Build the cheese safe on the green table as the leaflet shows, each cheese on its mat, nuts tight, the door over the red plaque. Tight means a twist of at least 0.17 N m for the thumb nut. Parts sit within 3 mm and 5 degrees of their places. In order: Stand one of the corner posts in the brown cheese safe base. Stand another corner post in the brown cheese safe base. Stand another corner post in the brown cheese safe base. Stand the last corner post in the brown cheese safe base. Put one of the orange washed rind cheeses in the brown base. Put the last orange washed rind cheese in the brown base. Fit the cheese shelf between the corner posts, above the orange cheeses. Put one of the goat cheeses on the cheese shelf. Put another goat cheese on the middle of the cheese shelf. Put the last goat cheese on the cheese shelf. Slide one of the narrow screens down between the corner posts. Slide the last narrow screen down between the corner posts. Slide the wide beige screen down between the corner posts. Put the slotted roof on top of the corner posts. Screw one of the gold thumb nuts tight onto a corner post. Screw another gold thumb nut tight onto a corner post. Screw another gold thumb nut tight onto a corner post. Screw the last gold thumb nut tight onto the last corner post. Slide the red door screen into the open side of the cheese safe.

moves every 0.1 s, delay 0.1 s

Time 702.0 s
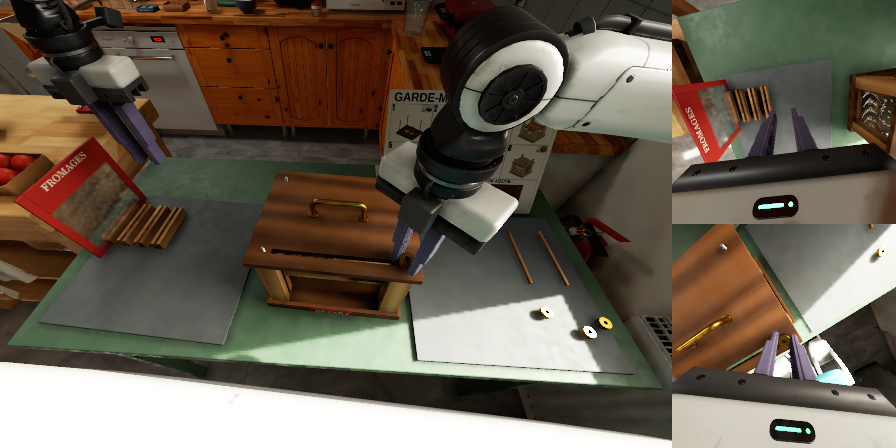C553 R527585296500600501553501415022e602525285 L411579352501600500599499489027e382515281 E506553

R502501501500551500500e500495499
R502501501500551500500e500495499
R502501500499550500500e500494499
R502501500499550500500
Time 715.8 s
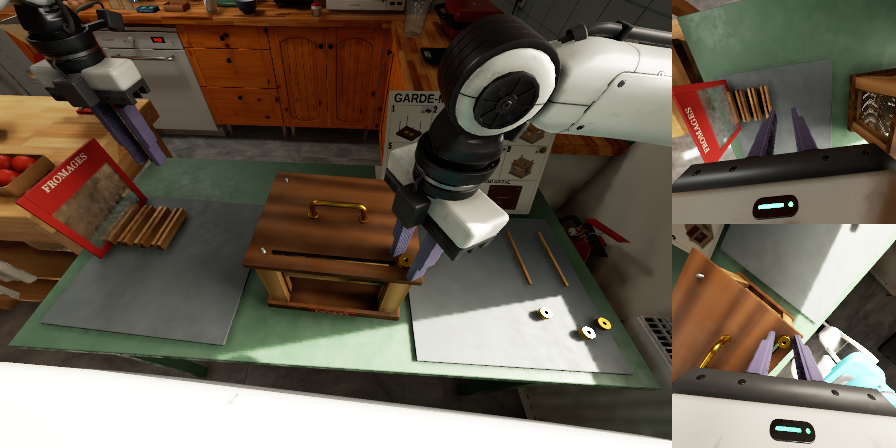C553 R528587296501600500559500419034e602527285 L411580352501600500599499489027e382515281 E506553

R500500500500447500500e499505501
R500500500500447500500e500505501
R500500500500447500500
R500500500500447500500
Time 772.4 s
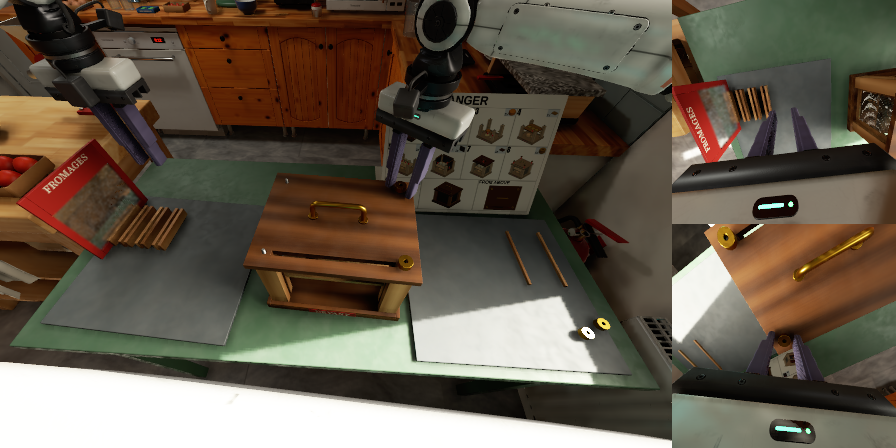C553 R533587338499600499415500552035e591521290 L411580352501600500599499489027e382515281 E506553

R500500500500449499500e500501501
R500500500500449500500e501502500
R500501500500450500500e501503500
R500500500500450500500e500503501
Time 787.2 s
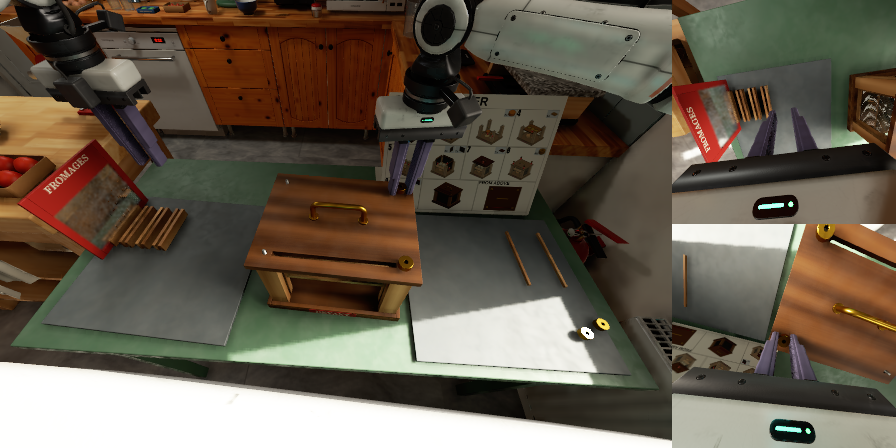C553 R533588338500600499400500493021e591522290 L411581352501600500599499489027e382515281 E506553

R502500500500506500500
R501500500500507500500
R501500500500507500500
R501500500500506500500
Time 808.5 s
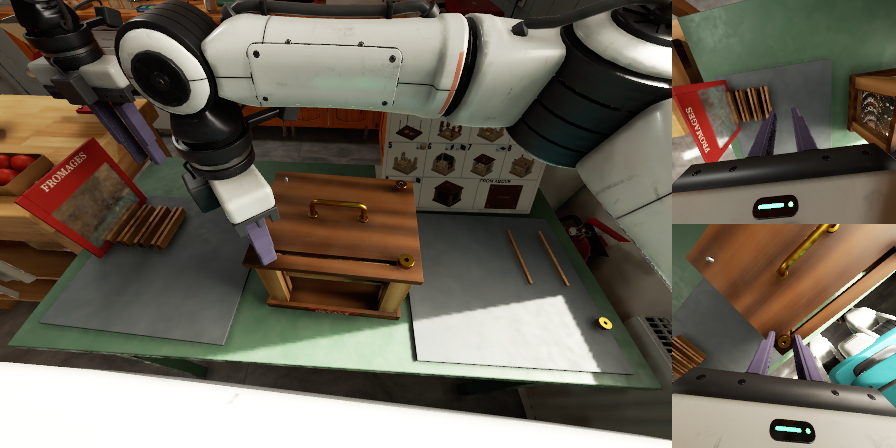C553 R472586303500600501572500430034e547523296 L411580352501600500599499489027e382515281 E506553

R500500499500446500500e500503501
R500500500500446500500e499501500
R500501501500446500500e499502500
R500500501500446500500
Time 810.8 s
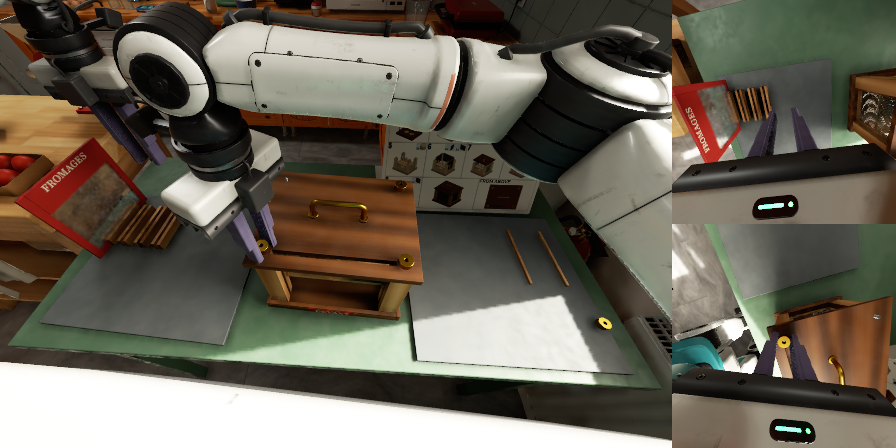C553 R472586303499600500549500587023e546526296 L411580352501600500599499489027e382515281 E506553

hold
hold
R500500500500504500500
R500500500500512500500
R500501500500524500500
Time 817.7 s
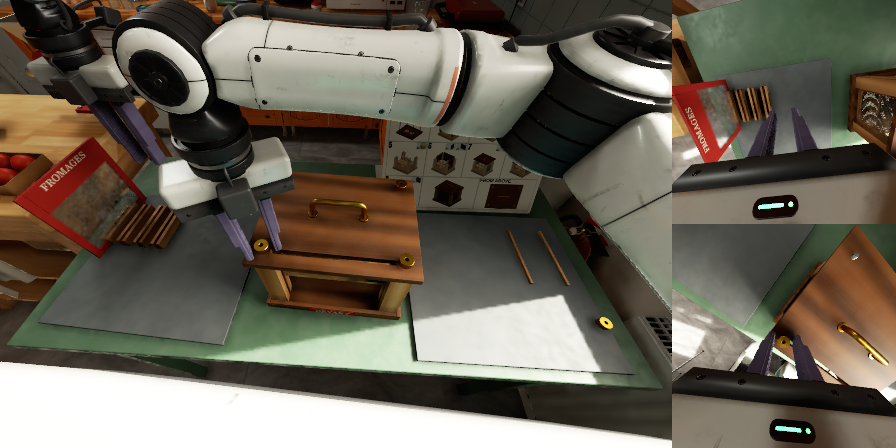C553 R472586303499600501582500557034e546525296 L411579352501600500599499489027e382515281 E506553

R500500500500453500500e500501500
R500500500500471500500
R500500500500490500500
hold
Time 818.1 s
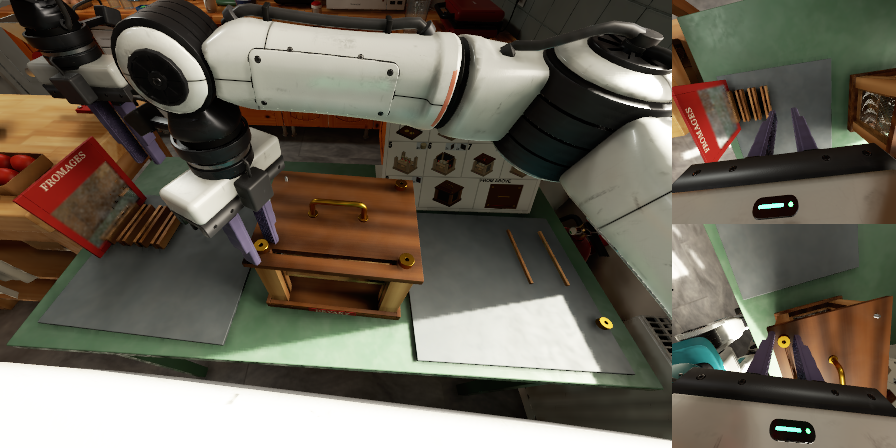C553 R472586303499600500548500587034e546525296 L411579352501600500599499489027e382515281 E506553

hold
R500500500500500500493
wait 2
R500500500500500500504
hold
R500500500500500500493
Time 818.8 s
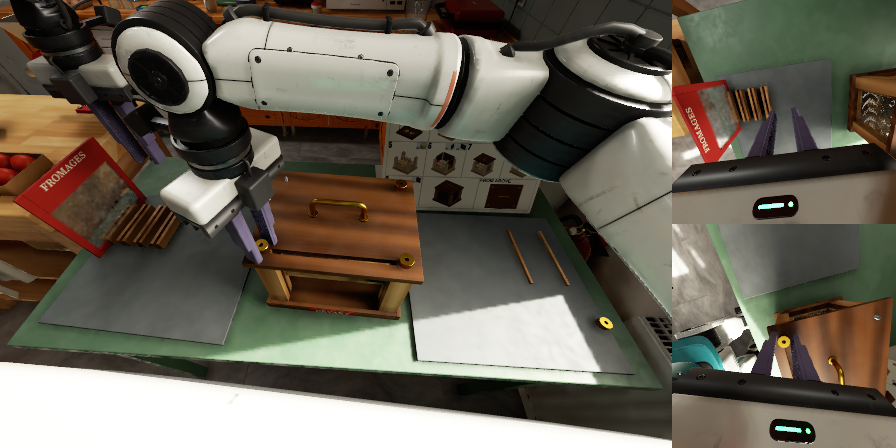C553 R472586303499600500548500588028e546525296 L411579352501600500599499489027e382515281 E506553

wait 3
R500500500500500500493
hold
hold
R500500500500502500500
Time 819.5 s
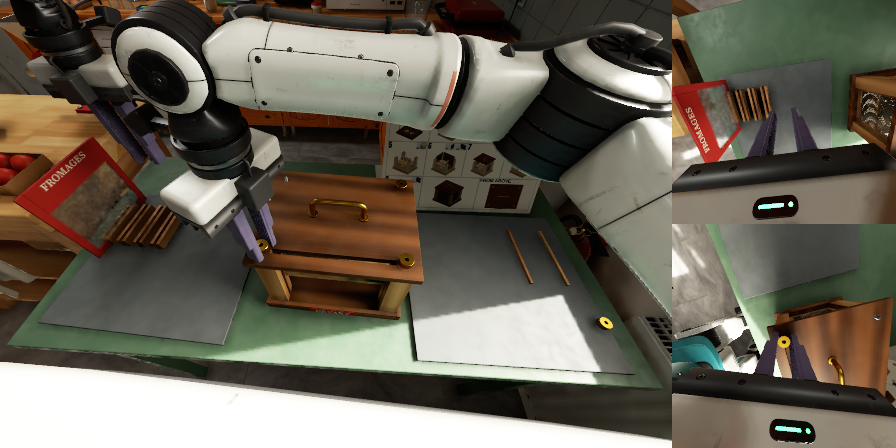C553 R472586303499600500548500588021e546525296 L411579352501600500599499489027e382515281 E506553

R500500500500508500500
R500500500500517500500
R500500500500532500500
R500500500500545500500
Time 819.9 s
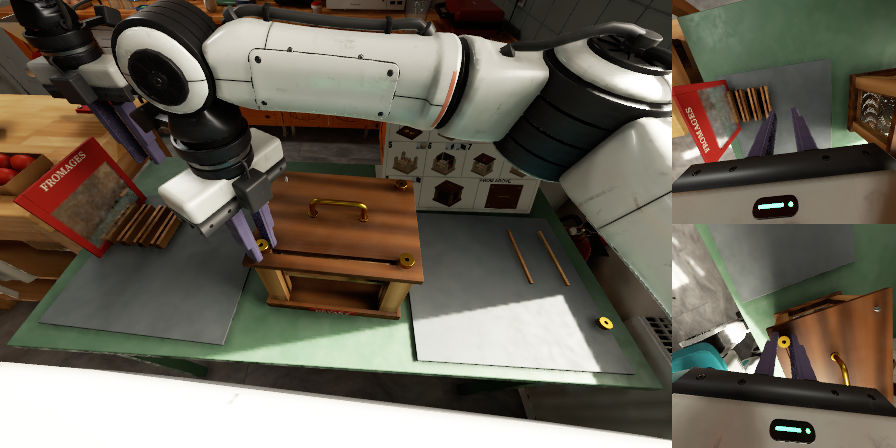C553 R472586303499600500565500576021e546525296 L411579352501600500599499489027e382515281 E506553

R500500500500550500500e500495500
R500500500500551500500e500494500
R500500500500551500500e500494499
R500500500500551500500
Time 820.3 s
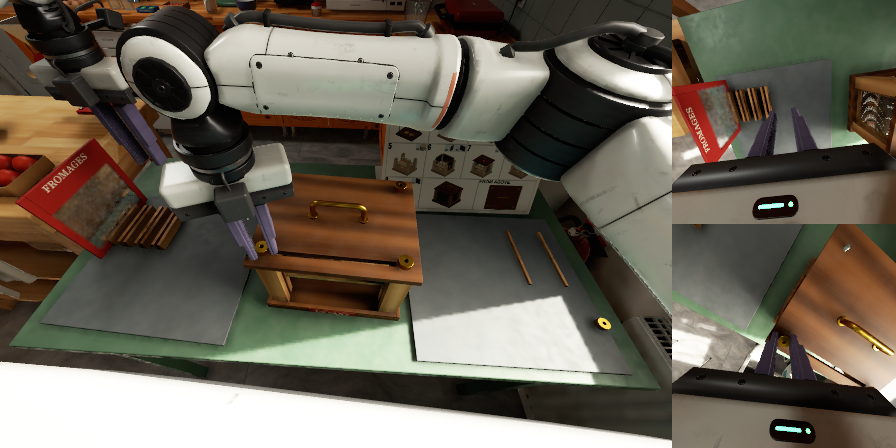C553 R472587303500600501599500511021e546524296 L411580352501600500599499489027e382515281 E506553

R500500500500552500500
R500500500500552500500
R500500500500551500500
R500500500500551500500e500493499
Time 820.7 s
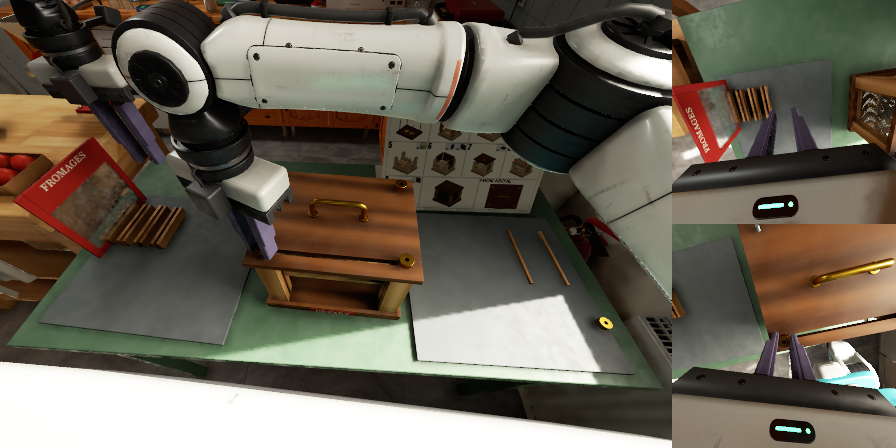C553 R472586303500600501578500438021e546523296 L411579352501600500599499489027e382515281 E506553

R500500500500552500500e500492499
R500500500500552500500e500494499
R500500501500551500500e500495499
R500500501500551500500e500495499
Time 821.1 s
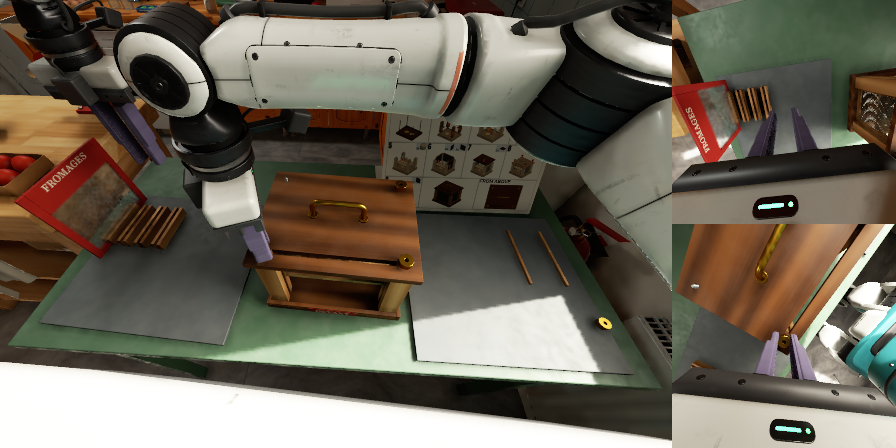C553 R471586303501600500512500401021e546520295 L411580352501600500599499489027e382515281 E506553

R500500501500552500500e500494499
R500500501500552500500e500494499
R500500501500551500500e500494499
R500500500500551500500e500494498
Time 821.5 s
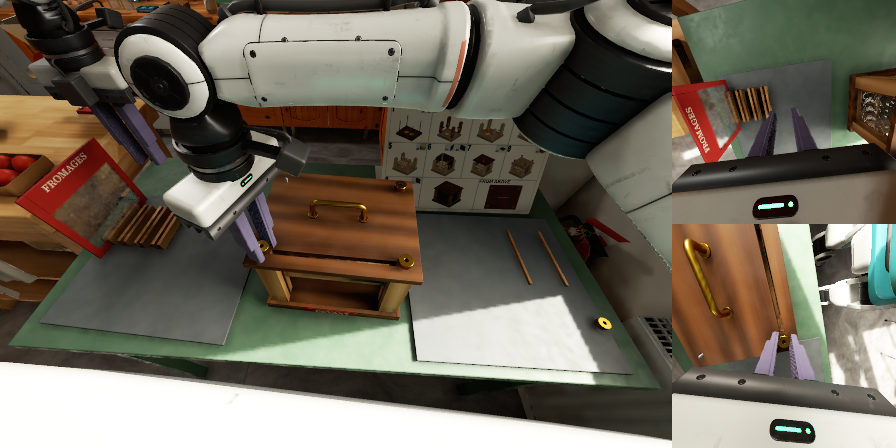C553 R471587303501600500438500421021e546518295 L411580352501600500599499489027e382515281 E506553

R500500500500552500500e500493498
R500500500500552500500e500493498
R500500500500551500500e500492498
R500500500500551500500e500492498
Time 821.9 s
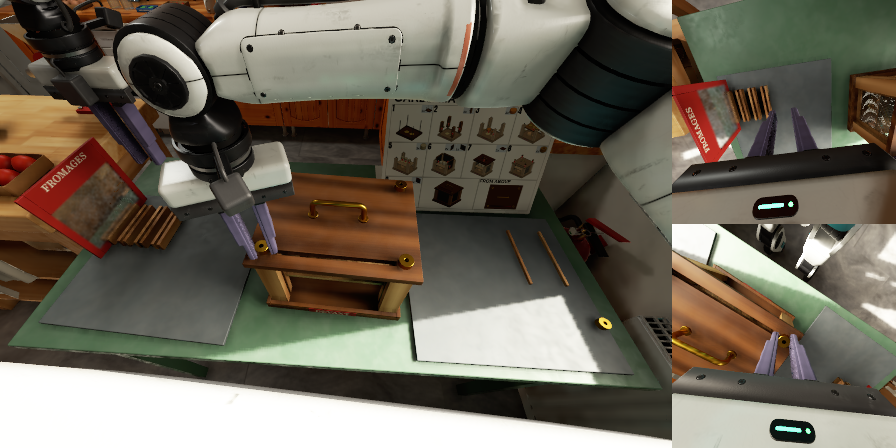C553 R472586304500600499401500488021e546514294 L411580352501600500599499489027e382515281 E506553

R500500500500551500500e500492498
R501500500500551500500e500492497
R501500500500552500500e500491497
R501499500500549500500e500491497
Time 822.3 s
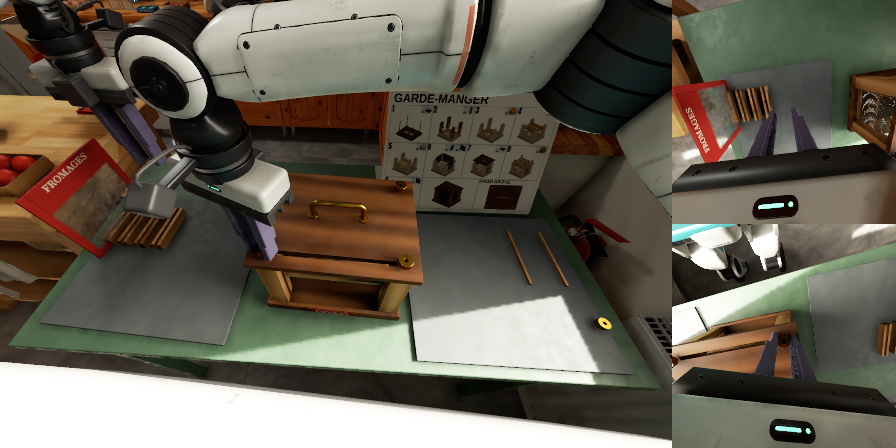C553 R472586304500600499421500561021e546511293 L411580352501600500599499489027e382515281 E506553

R500499500500536500500e499493498
R500499500500521500500e500495498
R500499500500512500500
R500499500500508500500
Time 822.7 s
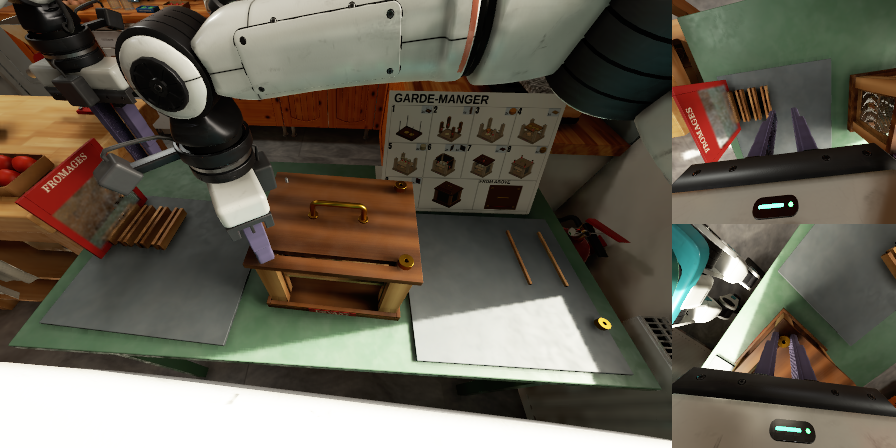C553 R472587303499600499458500591021e545509292 L411580352501600500599499489027e382515281 E506553

hold
hold
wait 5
R500498499500500500514
hold
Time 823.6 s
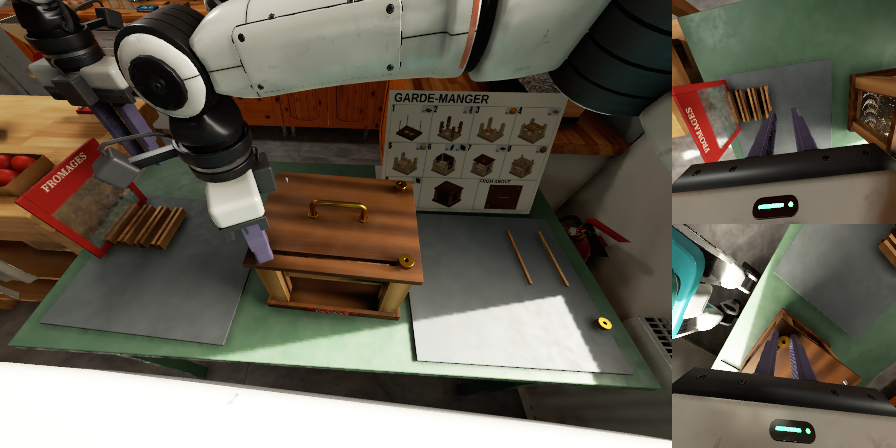C553 R472587303499600499462500593021e545508292 L411580352501600500599499489027e382515281 E506553

hold
hold
hold
R500501501
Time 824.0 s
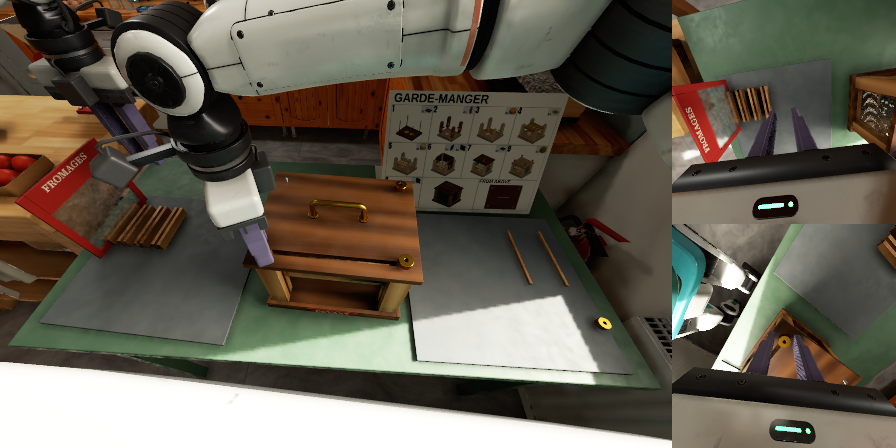C553 R472586303499600499462500593035e545508292 L411580352501600500599499489027e382515281 E506553

R500501501500488500500
R500501500500466500500
R500500500500451500500
R500500500500446500500e501508503
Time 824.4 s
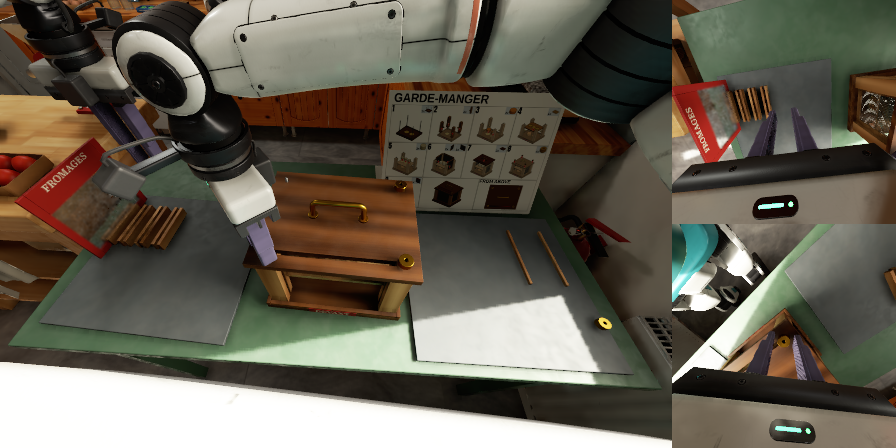C553 R472586303499600499426500568035e546512293 L411580352501600500599499489027e382515281 E506553

R500500500500445500500e501506502
R500500500500445500500e501508502
R500500499500446500500e501509503
R501500500501446500500e501508503
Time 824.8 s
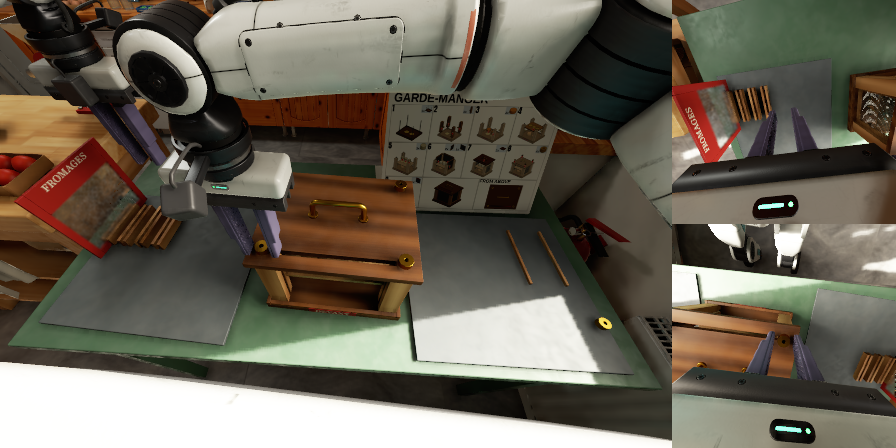C553 R472586303500600499400500491035e546515294 L411580352501600500599499489027e382515281 E506553

R501500500501446500500e501508502
R500501500500446500500e499508501
R499500501500445499500e499507501
R500500501500445499500e499506501
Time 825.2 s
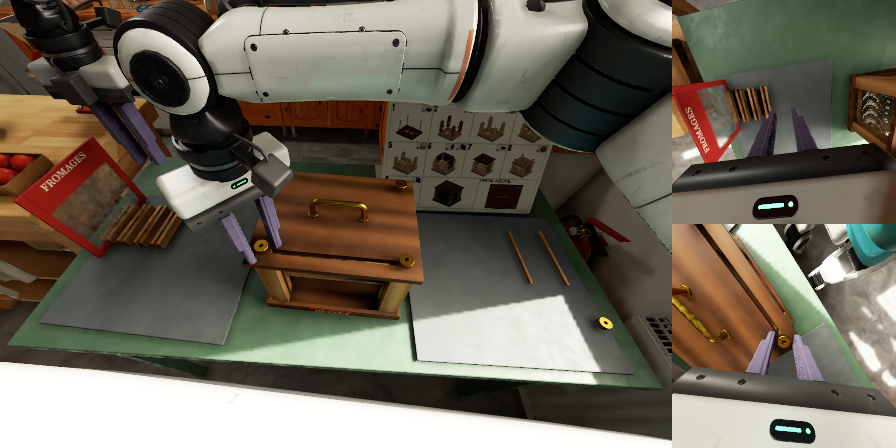C553 R471586303501600500439500421035e547518295 L411579352501600500599499489027e382515281 E506553

R500500500500446500500e500506502
R500500500500446500500e500506501
R500500500500446500500e500505501
R499500499500445500500e500505501
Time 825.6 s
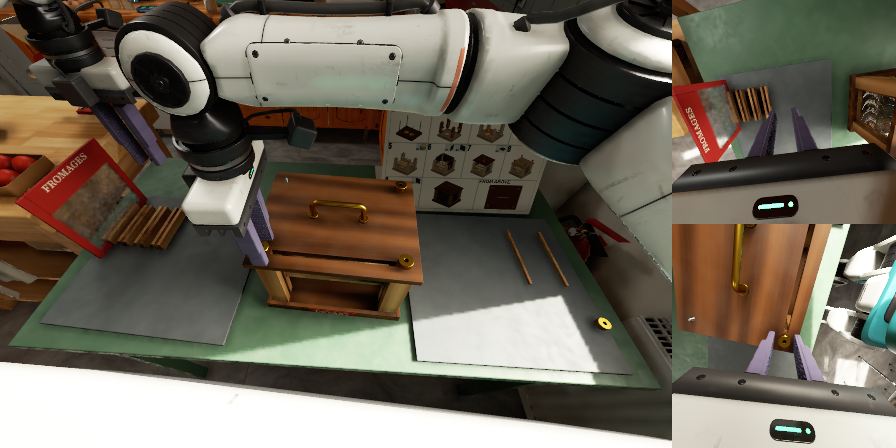C553 R471586303501600500517500401035e547521295 L411580352501600500599499489027e382515281 E506553

R500500500501445500500e500504501
R500501500501446500500e500506501
R500500500500446500500e500505500
R499499500500446500500e499503500
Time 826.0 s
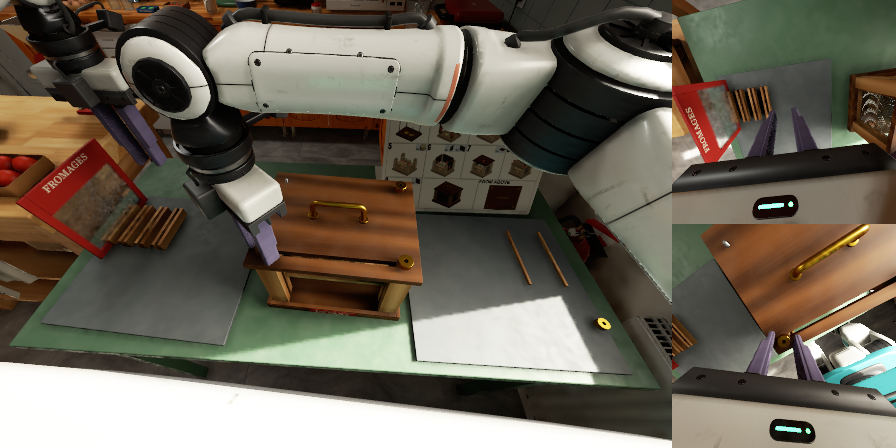C553 R472586303500600501584500446035e546523296 L411580352501600500599499489027e382515281 E506553

R500499500500446500500e500502500
R500500500500445500500
R501501500500445500500
R500500500500446500500
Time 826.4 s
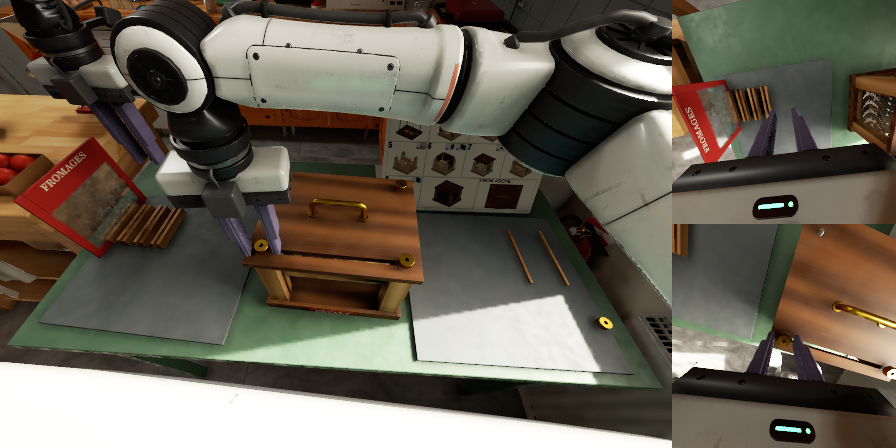C553 R472586303500600501597500526035e546525296 L411579352501600500599499489027e382515281 E506553

R500500500500446500500e500502500
R500500500500446500500e501500500
R500500500500458500500
R500501500500480500500
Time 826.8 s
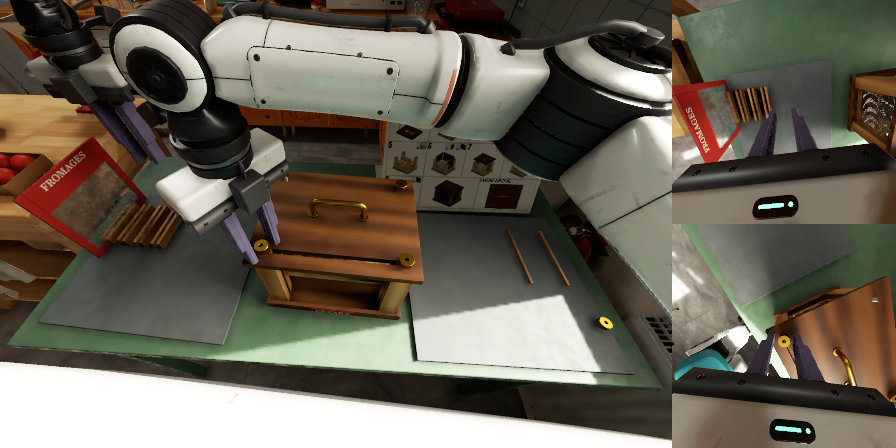C553 R472586303499600500553500585035e546526296 L411579352501600500599499489027e382515281 E506553

R500501500500495500500
hold
hold
R500500500500500500493
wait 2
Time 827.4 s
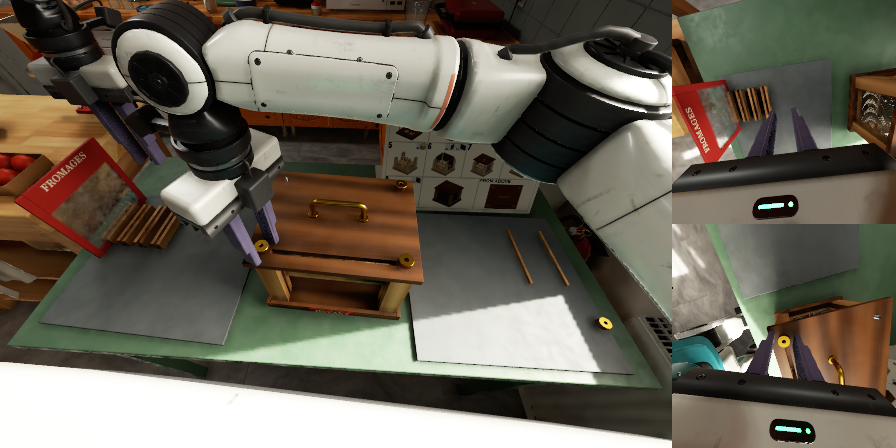C553 R472586303499600500549500587035e546526296 L411579352501600500599499489027e382515281 E506553

R500500500500500500504
R500500500500500500493
hold
hold
R500500500500500500504
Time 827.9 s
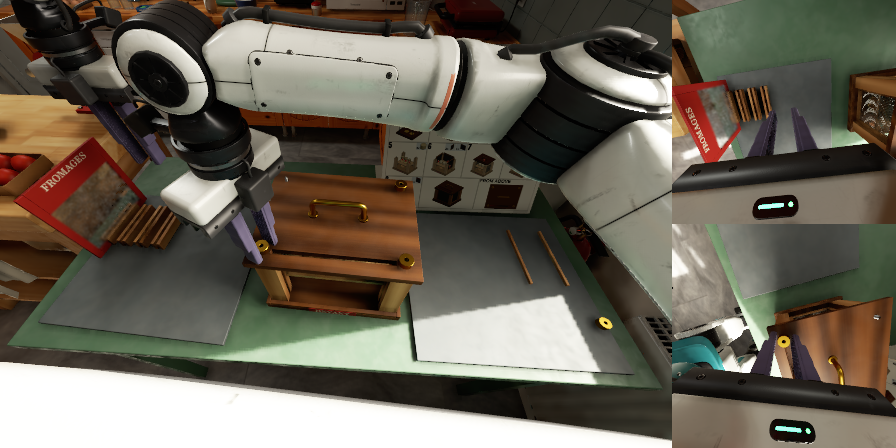C553 R472586303499600500549500587022e546526296 L411579352501600500599499489027e382515281 E506553

R500500500500500500493
hold
hold
R500500500500500500504
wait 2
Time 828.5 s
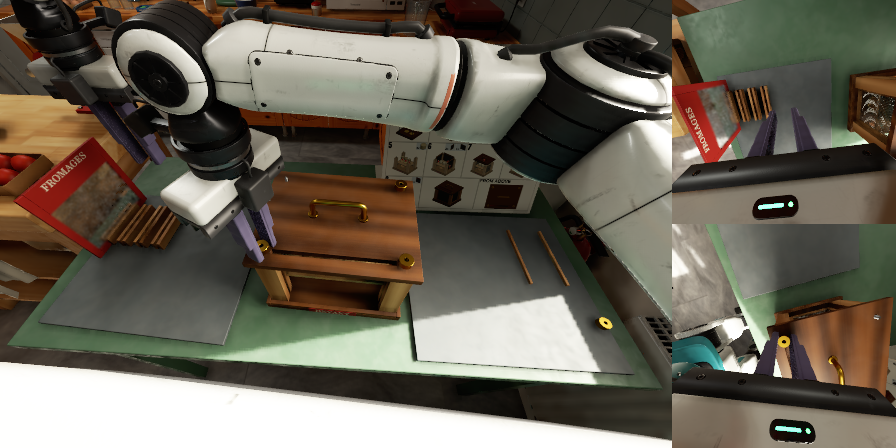C553 R472586303499600500549500587021e546526296 L411579352501600500599499489027e382515281 E506553

R500500500500504500504
R500500500500512500500
R500500500500525500500
R500500500500539500500
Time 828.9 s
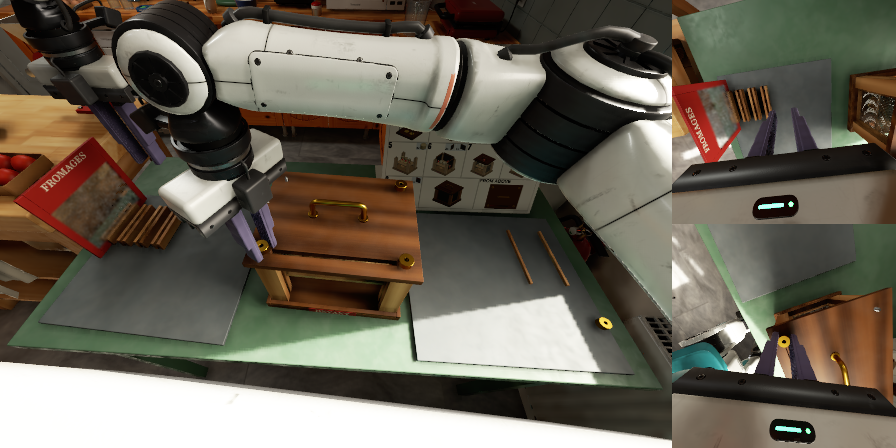C553 R472586303499600500565500576021e546526296 L411579352501600500599499489027e382515281 E506553

R500500500500548500500e501495500
R500500500500551500500e501495500
R500500500500551500500e501497500
R500500500500551500500e500496499
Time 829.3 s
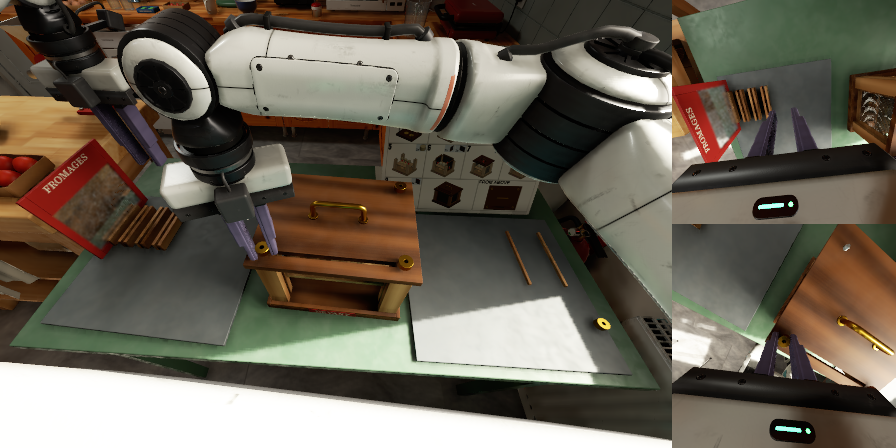C553 R472587303500600501599500511021e546526296 L411581352501600500599499489027e382515281 E506553

R500499500500552500500e500495499
R500499500500552500500e500496499
R500499500500551500500e500495500
R500499500500551500500e500495500
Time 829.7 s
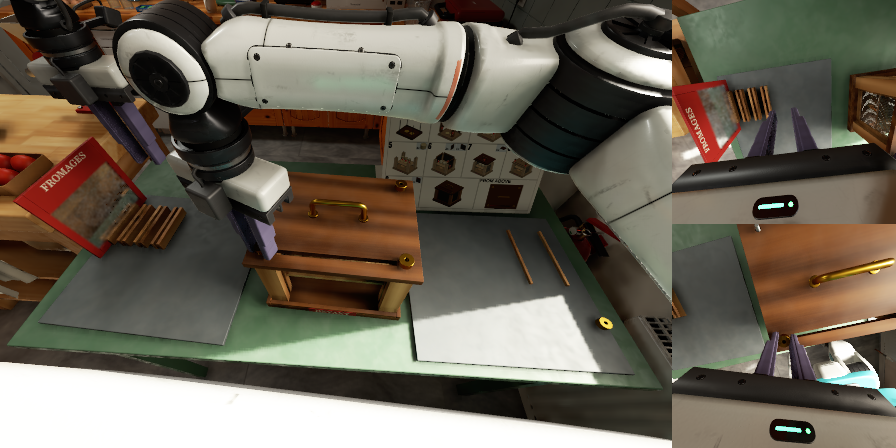C553 R472586303500600501578500438021e547523296 L411580352501600500599499489027e382515281 E506553

R500499500500552500500e500495499
R500499500500552500500e500496499
R500499500500551500500e500495499
R500499500500551500500e500494499
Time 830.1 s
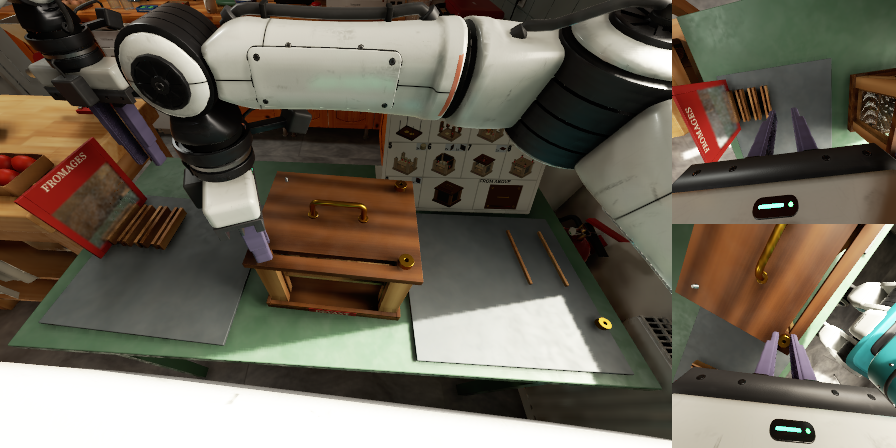C553 R471587303501600500512500401021e547521295 L411580352501600500599499489027e382515281 E506553

R500499500500552500500e500494499
R500499500500552500500e500494499
R500499500500551500500e500494499
R500499500500551500500e500493498
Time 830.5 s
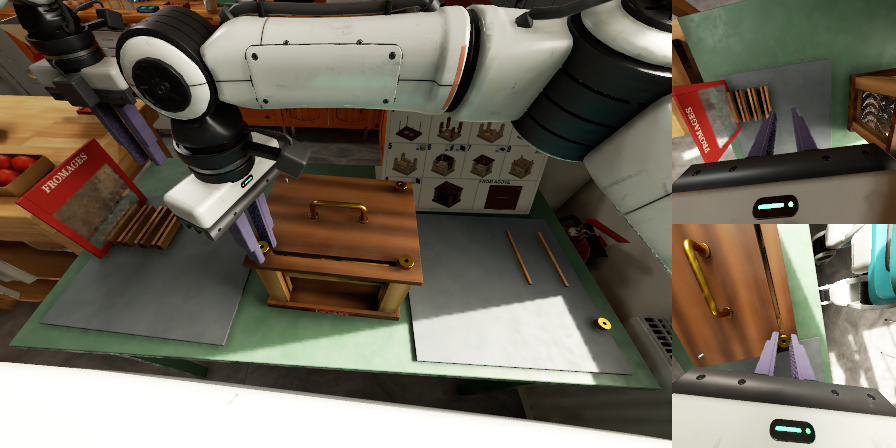C553 R471587303501600500438500422021e547519295 L411580352501600500599499489027e382515281 E506553

R500499500500551500500e500493498
R500499500500552500500e500493498
R500499500500552500500e500492498
R500499500500551500500e500492498
